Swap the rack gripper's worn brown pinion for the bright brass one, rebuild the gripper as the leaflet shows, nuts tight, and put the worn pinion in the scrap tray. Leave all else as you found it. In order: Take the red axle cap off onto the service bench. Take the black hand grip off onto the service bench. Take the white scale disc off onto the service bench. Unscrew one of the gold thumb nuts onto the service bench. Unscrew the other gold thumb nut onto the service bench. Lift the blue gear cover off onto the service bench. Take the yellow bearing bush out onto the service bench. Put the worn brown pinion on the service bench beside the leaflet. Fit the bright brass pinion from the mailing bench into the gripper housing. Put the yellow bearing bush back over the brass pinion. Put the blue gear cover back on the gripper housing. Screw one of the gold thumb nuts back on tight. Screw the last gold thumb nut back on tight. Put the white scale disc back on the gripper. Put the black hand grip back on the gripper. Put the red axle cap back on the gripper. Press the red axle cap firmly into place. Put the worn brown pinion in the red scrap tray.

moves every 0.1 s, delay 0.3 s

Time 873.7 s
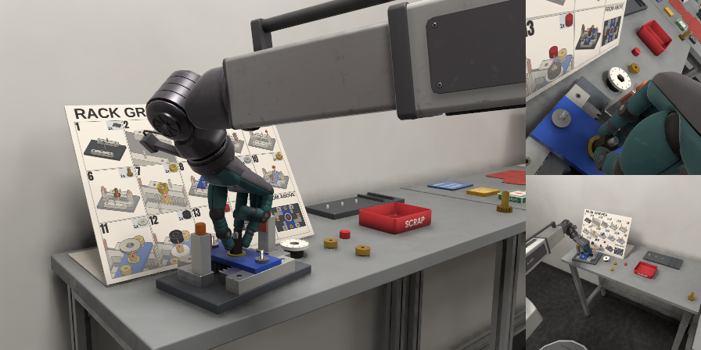C510 R487553428500600500565500576008t517534622i523557622m505557623r492530573l484531563e493499391

R499500501500495500500t500527488i498487496m499486493r500499496l500501498
R499500501500489500500t499525488i498488496m499487493r500500496
R500500501500482500500i498489496l500501499
R500500501500479501500i498490497r500500497
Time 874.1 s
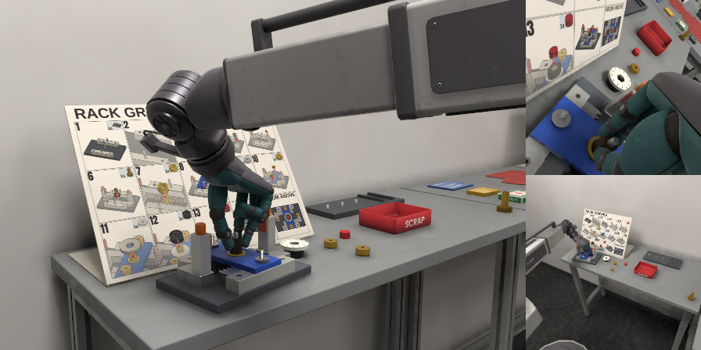C510 R487553429500600500564500577008t517534622i523557622m507557623r492528568l484530559e493499391

R500500501500479501500r500501497
R501500501500482500500
R501500501500486500500
Ri498491497
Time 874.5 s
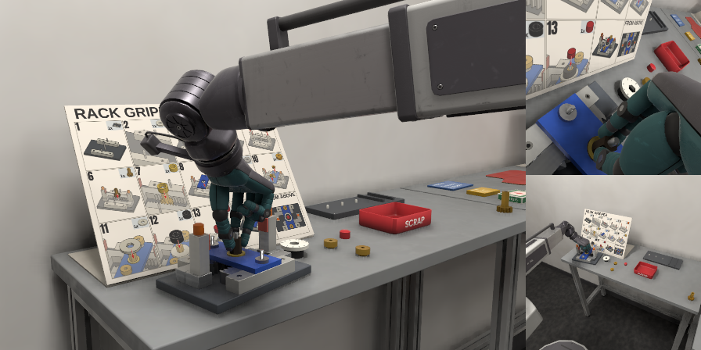C510 R487553429500600500546500589008t517534622i524556621m508557623r492528565l483531557e498499389

Rt499527487i497490496m497486492
Rt500530485i497488496m497484492
R500500501500499500500t501533482i497486494m498482490
Rt502533481i497483493
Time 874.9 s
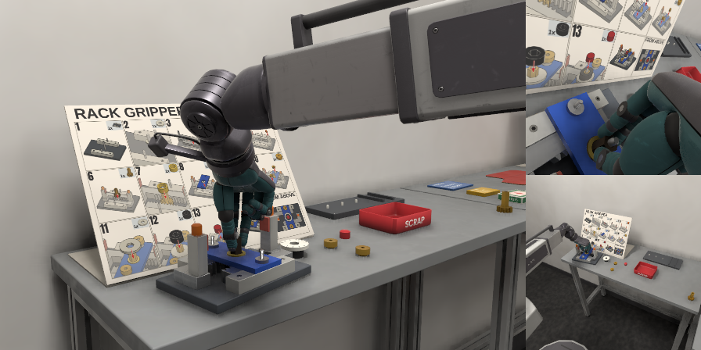C510 R487553428500600500527500596008t517534621i524556621m508557623r492529564l483531556e504499387

Rt501532482i496482493m502489494
hold
hold
R498500503500506501500
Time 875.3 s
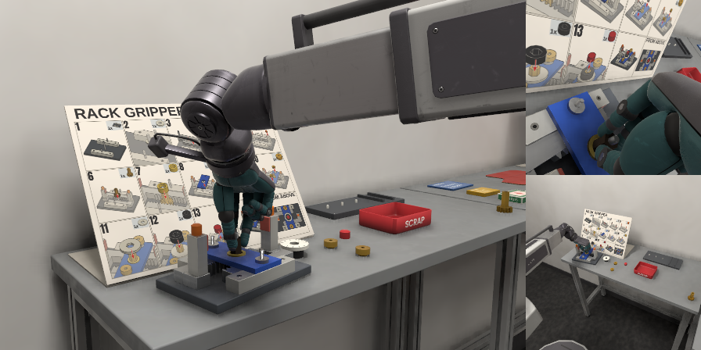C510 R487553428500600500526500596004t517536621i526557622m505553621r492529564l483531556e504499387

R498500504500513501500
R497500504500519501500
R497500503500523500500
R498500503500522500500
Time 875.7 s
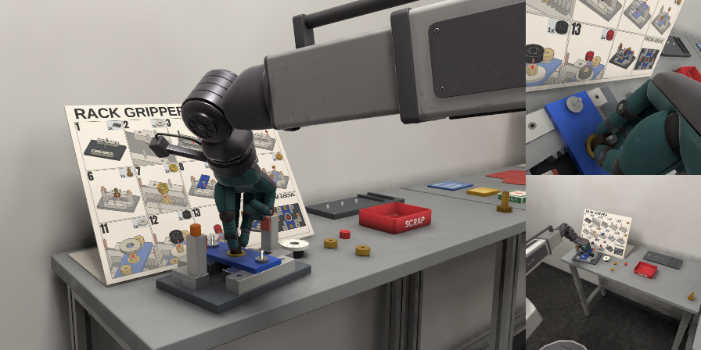C510 R488553428500600500529500596004t518536621i526557622m507553621r492529564l483531556e503499387

R498500503500517501500
R499500503500509501500
hold
R499500503500501500500
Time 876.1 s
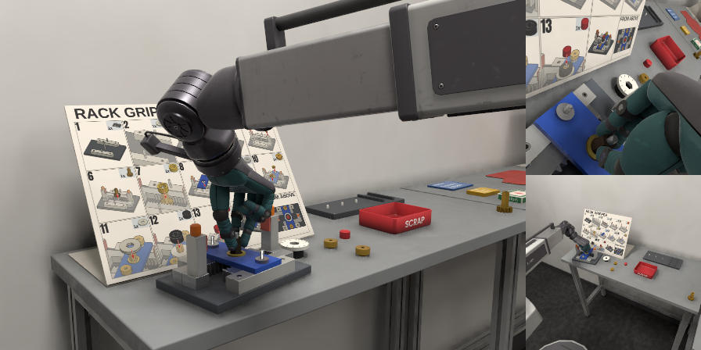C510 R488553428500600500555500583005t515536621i526556622m507555622r492529564l483531556e496499390

hold
Rt505532482
Rt504525487i495488495m498488494
Rt501509497i498496499m499496498r500500499
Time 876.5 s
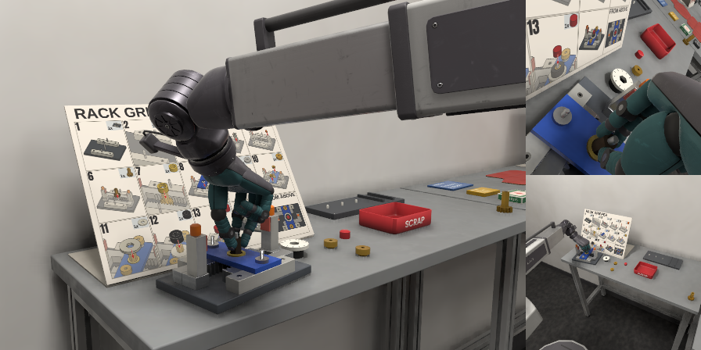C510 R487553428500600499562500579005t513536621i526556621m507556622r492529564l483531556e494499391

Rt500499500i500501500m500501500r500500499l501500500
R500500502500501501500r499500500l499500500
Ri500501500m501501500r499500500l499500500
Rt500500499i500501500m501501500r500501500l500500501
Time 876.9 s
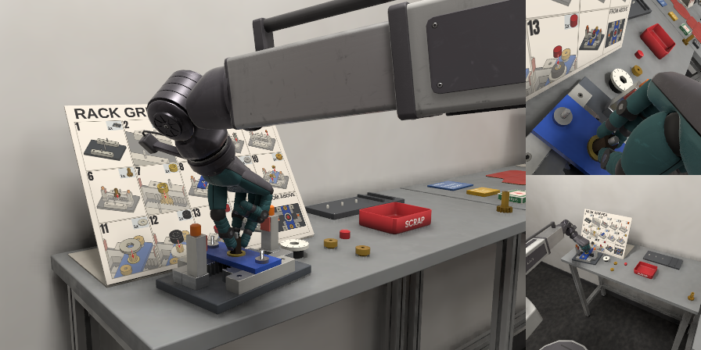C510 R487553428500600500562500578005t513536621i525556621m506556622r492529564l483531556e493499391

R499500501500501500500t501499499i500503501m501503500r501500500l501500500
R499500501500503500500t502496499i500507501m500507500r500500503l501500504
R500500501500504500500t503492500i498512501m500512500r500499506l501499506
R500500501500504500500t502490501i498512500m500515499r499502510l500500506
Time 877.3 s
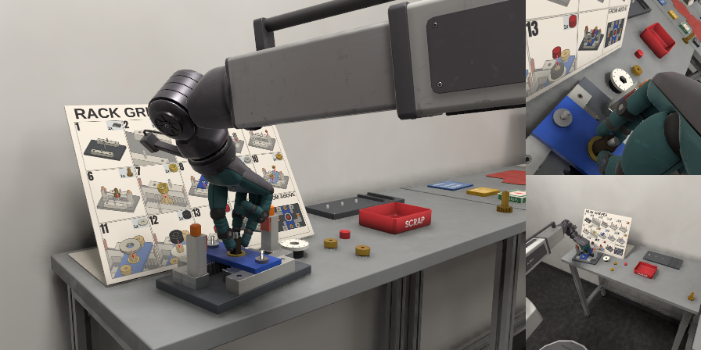C510 R487553429500600500563501578010t512533621i526558622m507558622r492529564l482531556e494499391

R500500501500503500500t501490501i498510500m499512500r499502508l500501509
R500500501500502500500t500490501i499509499m499509500
Rt500489501i500510500m499508501r500501504l499501507
Rt500489501i500511500m500510501l500501502
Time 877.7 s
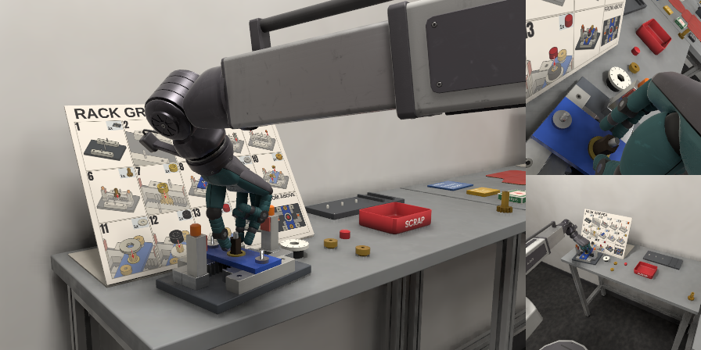C510 R487552429500600500566500575029t515525621i525569624m507570622r492529571l483531561e492499392

Rt500490500i500510500m500509500l500501502
Rt500495500i500506500m500505500l500501502
hold
hold
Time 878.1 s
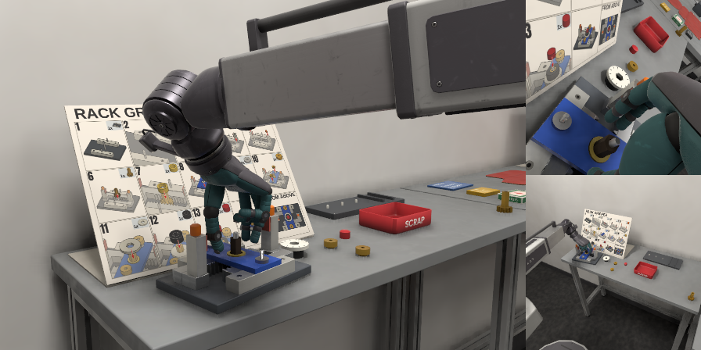C510 R487552429500600500568500574054t515513622i524581623m507582623r492531578l482532569e492499392

hold
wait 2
R500507501
R501513501
R501514501
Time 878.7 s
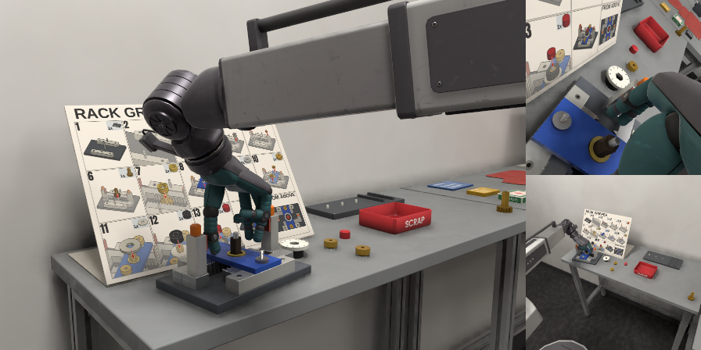C510 R487552429500600500568500574065t515508622i524587623m507588623r492531578l482533570e492499392

R501510501
hold
hold
hold
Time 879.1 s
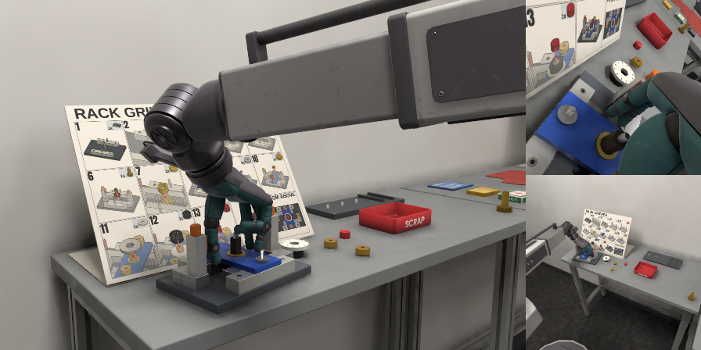C510 R487557429500600500568500574065t515508622i524587623m507587623r492531578l482533570e492503392

hold
Rt500503500m500498500
Rt500507500i500496500m500495500
hold
Rt500503500m500495500
Rt500496500i500497500m500495500
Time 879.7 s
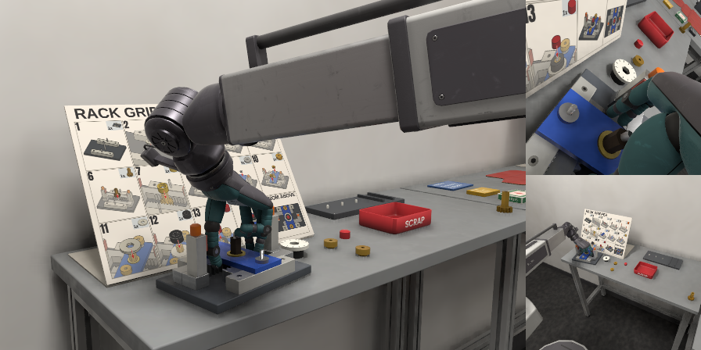C510 R487558429500600500568500574063t515509622i524587623m507586623r492531578l482533570e492504392

Ri500497500m500495500
Ri500496500m499500500
Rt501512498i499496500m500495499r500500498l501500499
Rt502525496i499490500m500489498r500499496l501499496
Rt503533492i499484499m500484496
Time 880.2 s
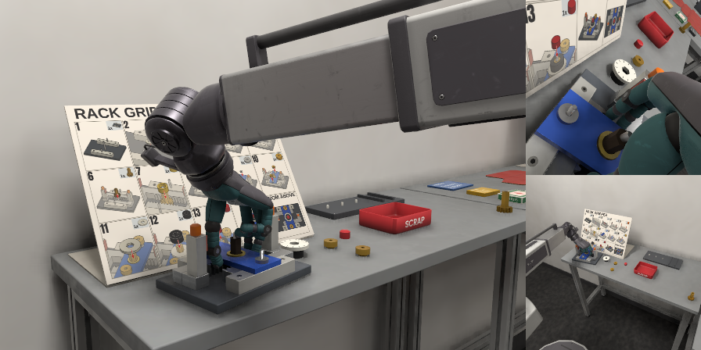C510 R487558429500600500568500574057t515509623i524583623m507580623r492531578l482533570e492504392

Rm499483496r500499496l501499496
Rt502530492i499484499m499481495r500499496l502500496
Rr500499496
Ri499485498r500499496l501500496
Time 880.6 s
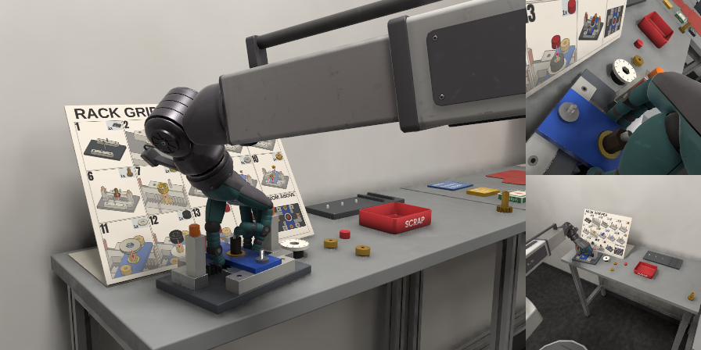C510 R487558429500600500568500574051t515514622i523580623m507580623r492531575l482532567e492504392

R500501501t502530491r500499496l500499496
hold
Rr500499496l500500497
hold
Rr500500496l500500498
